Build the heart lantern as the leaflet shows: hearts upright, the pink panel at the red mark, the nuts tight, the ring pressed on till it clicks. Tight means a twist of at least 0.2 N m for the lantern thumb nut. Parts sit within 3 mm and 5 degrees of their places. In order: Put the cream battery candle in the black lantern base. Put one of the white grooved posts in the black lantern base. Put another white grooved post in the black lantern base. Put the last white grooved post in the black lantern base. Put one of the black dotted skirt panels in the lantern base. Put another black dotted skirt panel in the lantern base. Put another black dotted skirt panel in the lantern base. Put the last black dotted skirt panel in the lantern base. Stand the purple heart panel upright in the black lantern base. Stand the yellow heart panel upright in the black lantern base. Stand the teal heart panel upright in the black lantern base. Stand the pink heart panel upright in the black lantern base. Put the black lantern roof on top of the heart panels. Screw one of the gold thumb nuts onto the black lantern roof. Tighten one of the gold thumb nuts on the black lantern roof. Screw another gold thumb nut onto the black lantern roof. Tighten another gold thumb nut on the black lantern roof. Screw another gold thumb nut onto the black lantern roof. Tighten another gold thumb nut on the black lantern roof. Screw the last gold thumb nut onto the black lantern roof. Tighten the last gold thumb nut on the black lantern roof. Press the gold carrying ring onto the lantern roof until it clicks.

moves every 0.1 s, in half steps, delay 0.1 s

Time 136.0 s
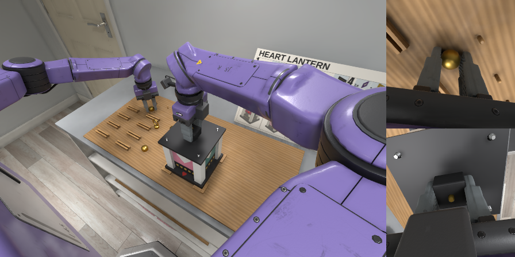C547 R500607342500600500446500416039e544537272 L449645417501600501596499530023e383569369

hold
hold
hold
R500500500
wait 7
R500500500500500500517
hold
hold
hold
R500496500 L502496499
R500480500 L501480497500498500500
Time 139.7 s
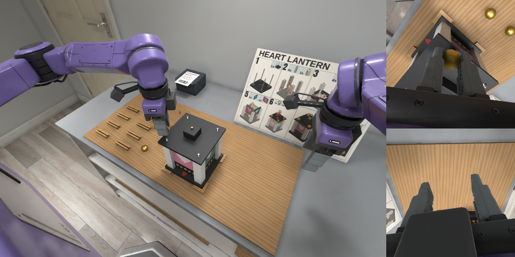C547 R573603315500600500461500408056e558538233 L480602340500600501501499600023e402559368

hold
hold
L500500500
hold
hold
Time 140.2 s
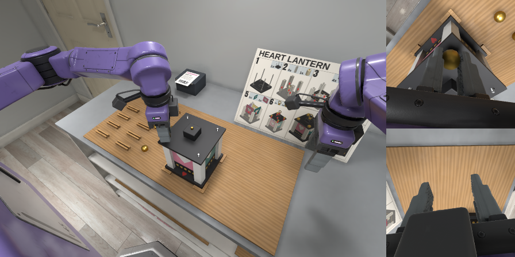C547 R573603315500600500461500408056e558537233 L481604337500600500497500600023e403561367

L498502501495498504500
L498504501491498505500
L498508501490500508500
L498510501
L498510501497500503500
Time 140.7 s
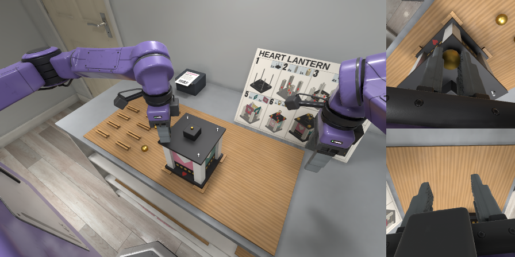C547 R573603315500600500461500408056e558537233 L481605337497600496496504600023e404562367

L497510499498510501500
L498506501497550499500
L500504500496594495500
L500500500493626494500
L499500498493636494500
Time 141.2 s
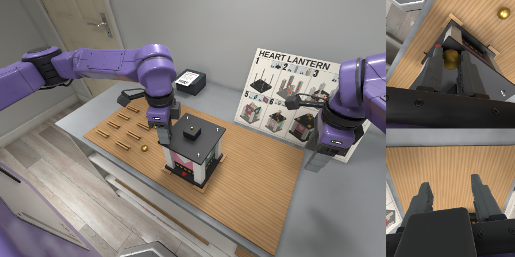C547 R573603315500600500461500408056e558537233 L481607338496600495529506595023e404559367

L498500501493640494500
L497500499495640491500
L497498499493640492500
L497498499493638494500
L499498498493638494500
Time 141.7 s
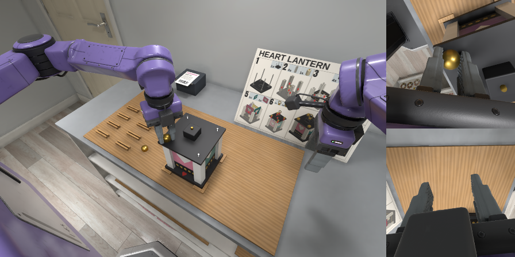C547 R573603315500600500461500408056e558537233 L481607338496600495594505533024e403554368

L499498498493640494500
L499498498493640494500
L497498499493640494500
L497498499493640492500e497482499
L497498499493640492500
